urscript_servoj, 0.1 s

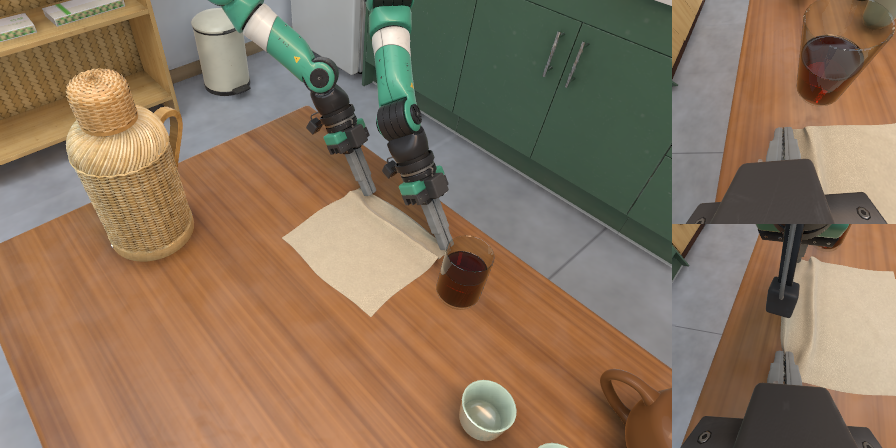R joints -84 13 43 -27 -28 45, 97 196 17, 27 48 -84, 86 -51 -1, 2. L joints 19 -16 74 -40 -34 67, 203 364 18, 33 50 -80, 84 -54 1, 2. Torso joints 429. Base. Camera 832 309 709, -66 -16 -73, -25 97 1
servoj([-1.4580, 0.2338, 0.7534, -0.4759, -0.4908, 0.7865]) # right
rq_move(250) # right
servoj([0.3351, -0.2813, 1.2994, -0.6950, -0.6012, 1.1737]) # left
rq_move(250) # left
set_torso([0.429])
set_base([0.000, 0.000, 0.0000])

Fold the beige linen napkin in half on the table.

servoj([-1.3621, 0.0903, 1.0638, -0.2585, -0.5740, 0.5253]) # right
rq_move(255) # right
servoj([0.2927, -0.3270, 1.4467, -0.6060, -0.6421, 1.1226]) # left
rq_move(255) # left
set_base([0.000, 0.000, 0.0001])
